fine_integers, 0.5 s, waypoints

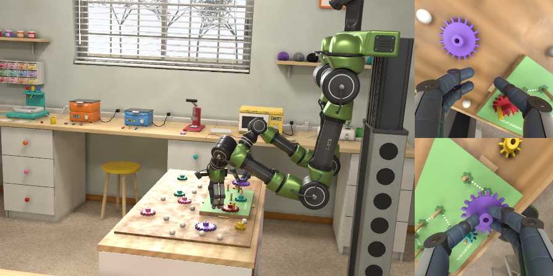R 418 -156 859, 0 -1 -100, -76 -65 1, 11, tips 0 -14 146, 12 14 147, -12 14 147. L 484 158 846, 0 0 -100, 46 -89 0, 28, tips 0 23 146, 12 -22 147, -12 -22 147. Base. Camera 255 1837 1434, 16 -97 -20, -98 -17 4
41797,-15574,85946,28423,-13198,-12,1148,0,-1414,14572,1152,1443,14654,-1152,1445,14715,48439,15798,84605,30477,7466,-42,2822,0,2327,14569,1151,-2233,14671,-1152,-2177,14691,0,0,0

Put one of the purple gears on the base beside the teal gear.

40834,-12289,85146,28191,-13807,0,0,0,-702,14340,1151,928,14472,-1151,651,14441,50557,22446,81805,30611,7158,-40,2885,0,2334,14565,1152,-2244,14666,-1151,-2120,14690,-25,-5,-3
